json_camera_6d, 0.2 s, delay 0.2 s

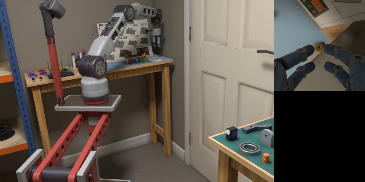R 165 -361 2081, 11 86 51, 24 -52 82, 16, tips 18 -16 146, 18 16 147, -18 16 146, -18 -16 147. Base. Camera 1272, -6 -95 -32
{"arm": {"position": [0.165, -0.361, 2.081], "rotation": [-0.965, -0.030, 0.261, 0.239, -0.517, 0.822], "gripper": 0.016, "thumb": [0.018, -0.016, 0.146], "index": [0.018, 0.016, 0.147], "middle": [-0.018, 0.016, 0.146], "ring": [-0.018, -0.016, 0.147]}, "base": [0.000, 0.000, 0.000]}

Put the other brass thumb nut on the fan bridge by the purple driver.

{"arm": {"position": [0.180, -0.324, 2.106], "rotation": [-0.991, 0.064, 0.115, 0.075, -0.438, 0.896], "gripper": 0.016, "thumb": [0.018, -0.016, 0.146], "index": [0.018, 0.016, 0.147], "middle": [-0.018, 0.016, 0.147], "ring": [-0.018, -0.017, 0.147]}, "base": [0.000, 0.000, 0.000]}
